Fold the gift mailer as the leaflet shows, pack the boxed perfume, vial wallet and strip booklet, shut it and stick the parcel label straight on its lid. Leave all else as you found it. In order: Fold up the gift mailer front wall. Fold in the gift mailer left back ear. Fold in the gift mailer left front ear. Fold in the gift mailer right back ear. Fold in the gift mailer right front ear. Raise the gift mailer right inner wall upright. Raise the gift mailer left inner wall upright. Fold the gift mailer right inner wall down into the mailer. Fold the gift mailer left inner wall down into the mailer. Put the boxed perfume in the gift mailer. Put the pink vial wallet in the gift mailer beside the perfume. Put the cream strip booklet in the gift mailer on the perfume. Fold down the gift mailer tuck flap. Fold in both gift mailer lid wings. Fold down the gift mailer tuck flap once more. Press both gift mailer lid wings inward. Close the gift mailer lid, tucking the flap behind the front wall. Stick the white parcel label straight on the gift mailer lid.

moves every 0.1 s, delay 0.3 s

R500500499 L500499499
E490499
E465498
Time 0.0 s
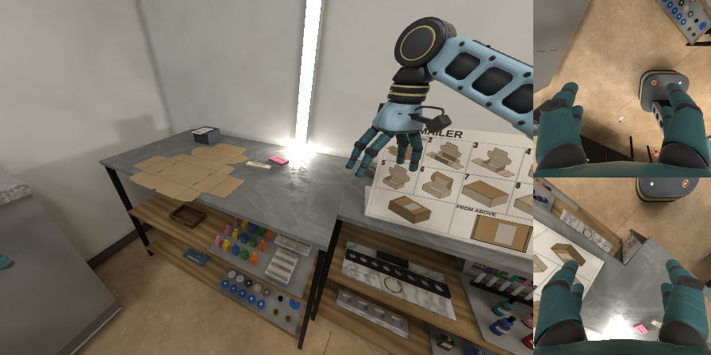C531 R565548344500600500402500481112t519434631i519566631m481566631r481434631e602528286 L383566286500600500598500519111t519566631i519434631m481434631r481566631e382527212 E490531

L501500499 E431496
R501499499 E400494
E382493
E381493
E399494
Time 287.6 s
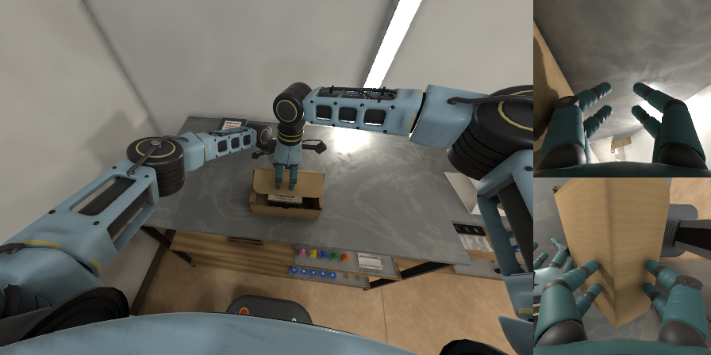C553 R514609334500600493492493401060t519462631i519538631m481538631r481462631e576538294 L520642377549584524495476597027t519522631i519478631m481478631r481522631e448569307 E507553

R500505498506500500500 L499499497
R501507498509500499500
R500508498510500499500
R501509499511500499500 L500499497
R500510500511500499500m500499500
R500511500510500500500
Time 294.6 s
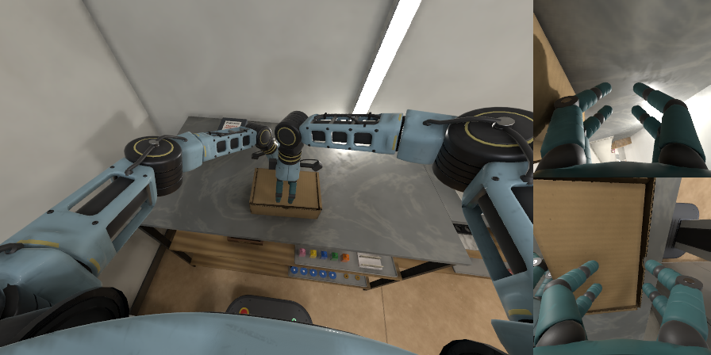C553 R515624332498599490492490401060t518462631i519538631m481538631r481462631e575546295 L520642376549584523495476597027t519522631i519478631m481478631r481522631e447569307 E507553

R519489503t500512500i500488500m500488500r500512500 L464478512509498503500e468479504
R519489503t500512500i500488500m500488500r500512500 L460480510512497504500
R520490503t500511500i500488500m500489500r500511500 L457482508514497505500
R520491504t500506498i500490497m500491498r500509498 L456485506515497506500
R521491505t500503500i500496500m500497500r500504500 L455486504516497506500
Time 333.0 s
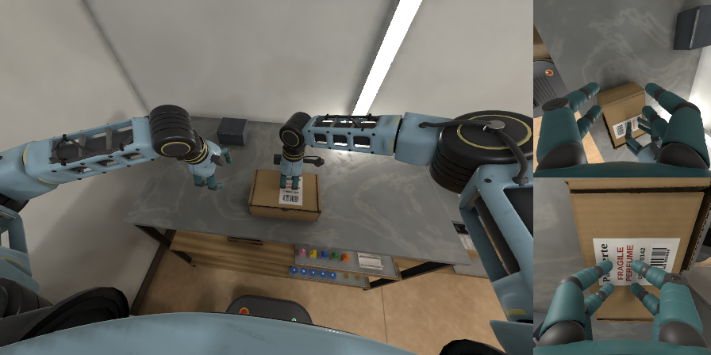C553 R519628343500600504490503401023t518480631i519520631m481519631r481480631e575547295 L466603333510593536526462589059t519538631i519462631m481462631r481538631e390559284 E507553

hold
hold
L501499498
hold
hold
hold
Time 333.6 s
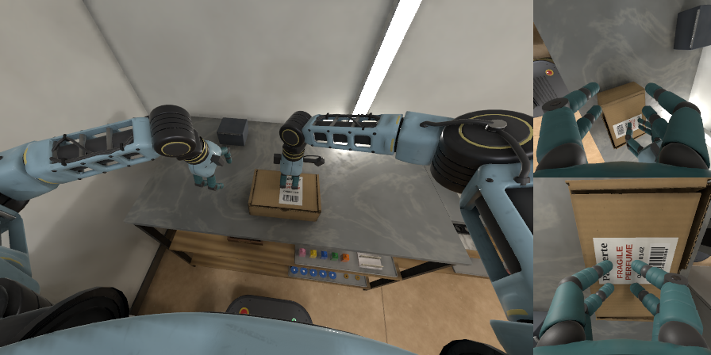C553 R519627343500600503490503401023t518480631i519520631m481519631r481480631e575547295 L466603333510593536526462589059t519538631i519462631m481462631r481538631e390559285 E507553

R500499491e502495499
R500498483
R500499474
R500501470
R499505476
R499508485
R500510493
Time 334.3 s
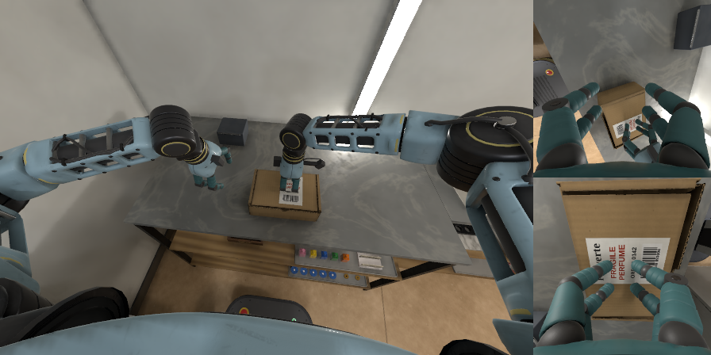C553 R519627337500600504490504401023t518480631i519520631m481519631r481480631e578544294 L466603333511593536526462589059t519538631i519462631m481462631r481538631e390559285 E507553

R500511496 L501500499
R501509498
hold
hold
R501504499
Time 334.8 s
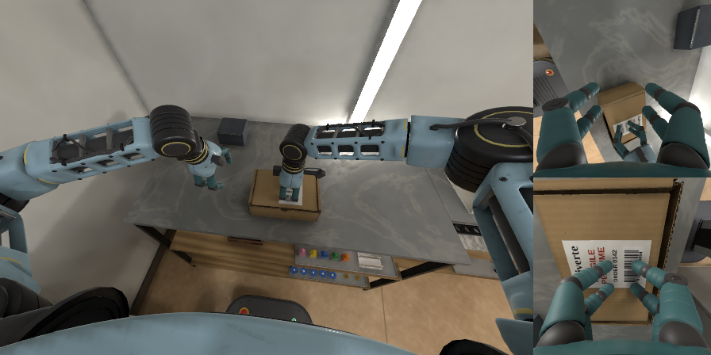C553 R518630334500600504490504401023t518480631i519520631m481519631r481480631e579545295 L466603333511593536526462589059t519538631i519462631m481462631r481538631e390559285 E507553

R501498499i500500501
R503492498e502494499
R512491497
R521492495
R521498495
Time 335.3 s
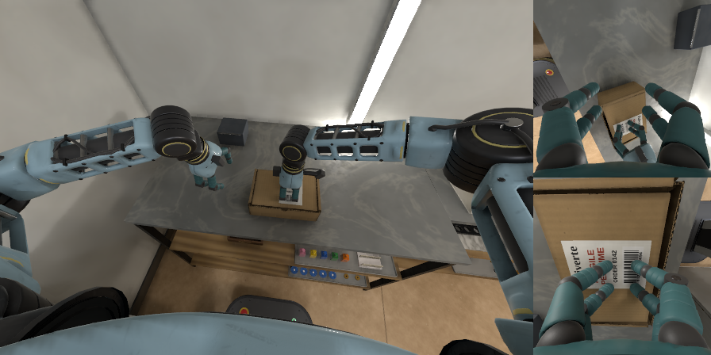C553 R518630334500600504490504401023t518480631i519519631m481519631r481480631e579545295 L466603333511593536526462589059t519538631i519462631m481462631r481538631e390559285 E507553

R515504497
R507509499
R503511500
R501508499
R501506499
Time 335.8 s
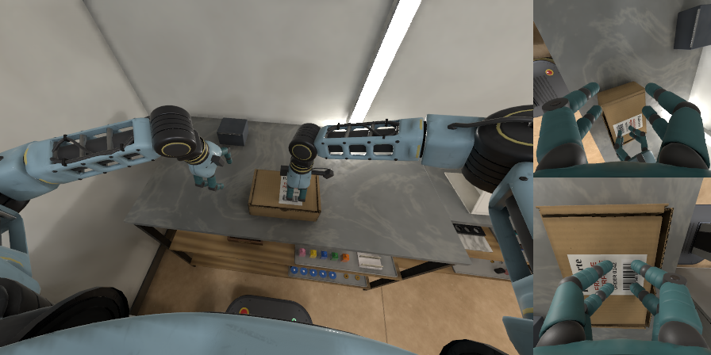C553 R524629333500600504490504401023t518480631i519520632m481519631r481480631e583544293 L466603333510593536526462589059t519538631i519462631m481462631r481538631e390559285 E507553

hold
hold
R501499499
R501492499
R502482499e504489497
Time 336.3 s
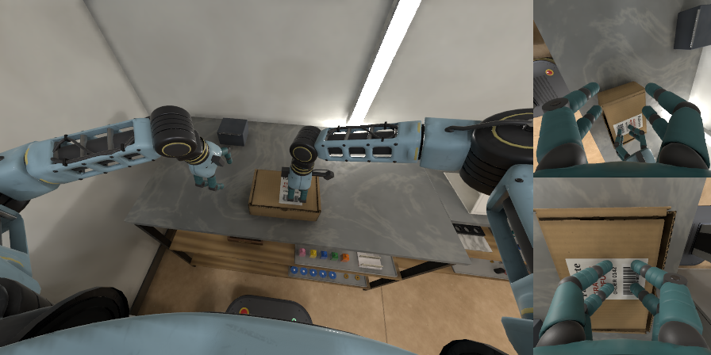C553 R524630333500600504490504401023t518480631i519519631m481519631r481480631e583545294 L466603334511593536526462589059t519538631i519462631m481462631r481538631e390559285 E507553

R503473498
R503476498
hold
hold
hold
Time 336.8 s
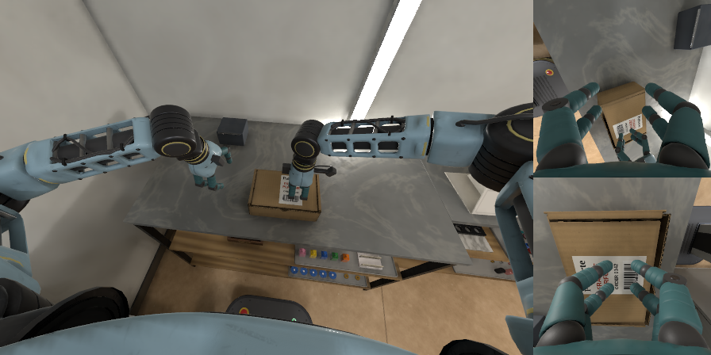C553 R525624333500600504490504401023t518480631i519519631m481519631r481480631e585541292 L466603333510593536526462589059t519538631i519462631m481462631r481538631e390559285 E507553

R501499499
hold
R503497498t500494500i500506500m500506500r500495500
R513485497502501500500t500482500i500518500m500518500r500483500
R526472495503503499500m500518500r500482500
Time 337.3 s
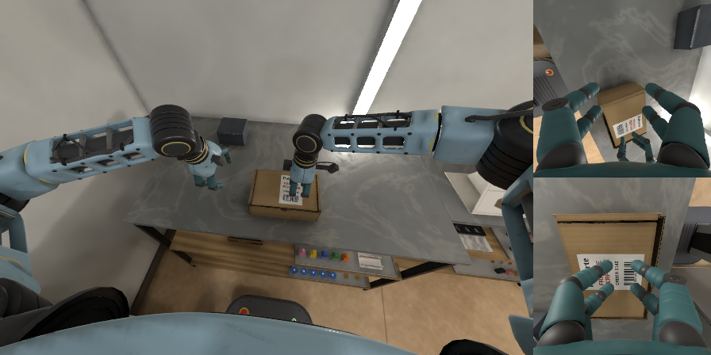C553 R525623333500600503490503401023t518480631i519520632m481519631r481480631e585540291 L466603333510593536526462589059t519538631i519462631m481462631r481538631e390559285 E507553

R538464492505504499500e534477478
R545463489505504499500
R550467487505504499500
R554471487505504499500r500499500
R555475487505504499500
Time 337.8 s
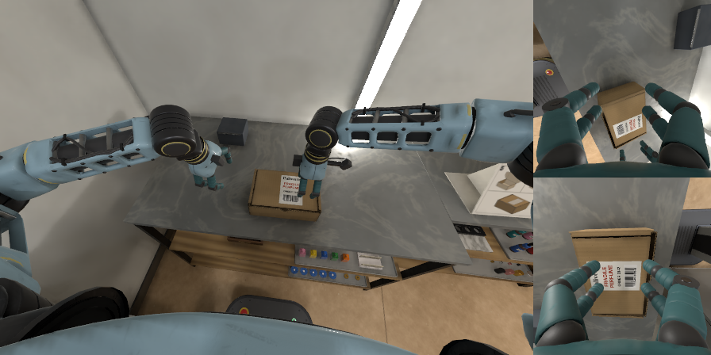C553 R534614331501600508487508401057t518463631i519536632m481537631r481463631e594535286 L466603333511593536526462589059t519538631i519462631m481462631r481538631e390559285 E507553

R556478487504504499500e539495459
R555479486504504499500
R552481486504504499500
R539486489
L500499499
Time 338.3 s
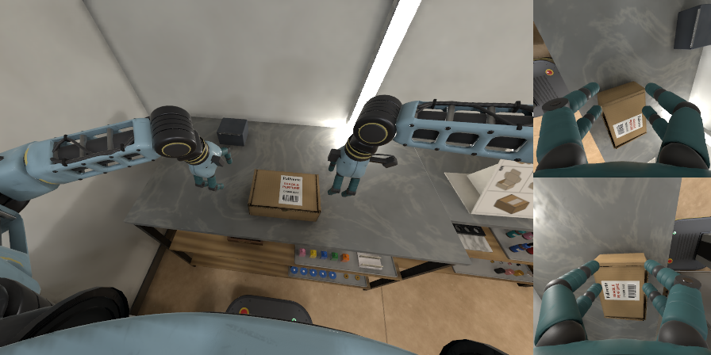C553 R555604327502599515482515403059t518462631i519537631m481538631r481462631e611531271 L466603333511593536526462589059t519538631i519462631m481462631r481538631e390559285 E507553

hold
hold
R501499499500500499500
hold
hold
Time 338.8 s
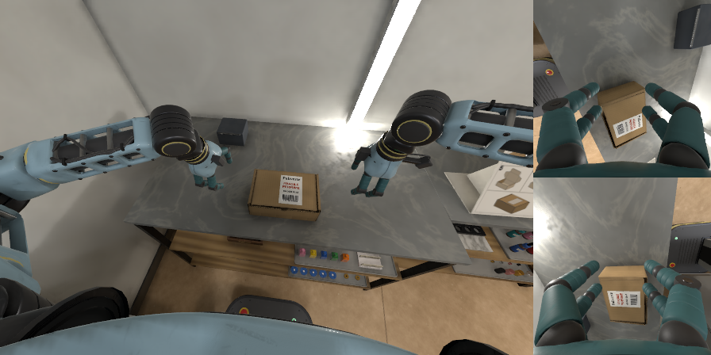C553 R565600325503598517479517404059t518462631i519537631m481538631r481462631e617532262 L466603333510593536526462589059t519538631i519462631m481462631r481538631e390559285 E507553

hold
hold
hold
hold
hold
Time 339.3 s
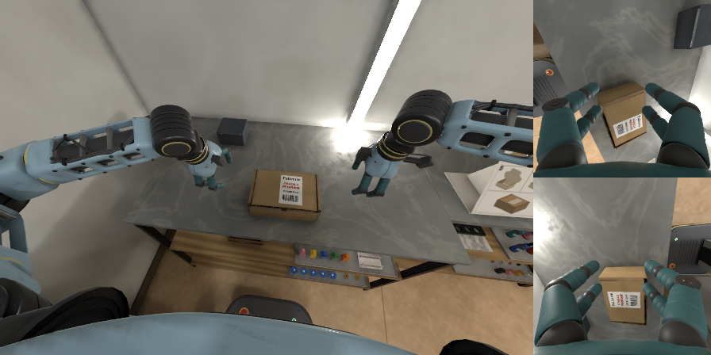C553 R565600325503598517480518404059t518462631i519537631m481538631r481462631e617532262 L466603333510593536526462589059t519538631i519462631m481462631r481538631e390559285 E507553

hold
hold
hold
hold
hold
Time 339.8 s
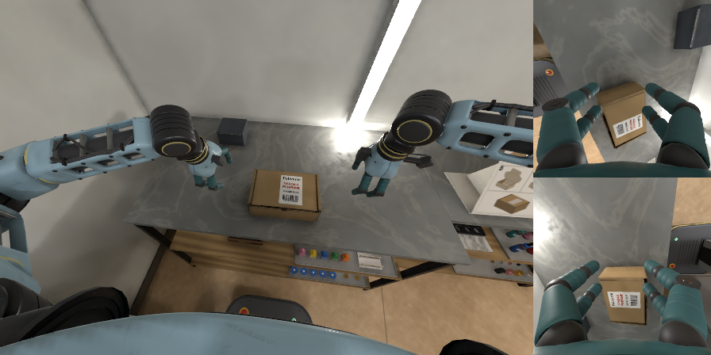C553 R565600325503598517480518404059t518462631i519537631m481538631r481462631e617532262 L466603333510593536526462589059t519538631i519462631m481462631r481538631e390559285 E507553

done
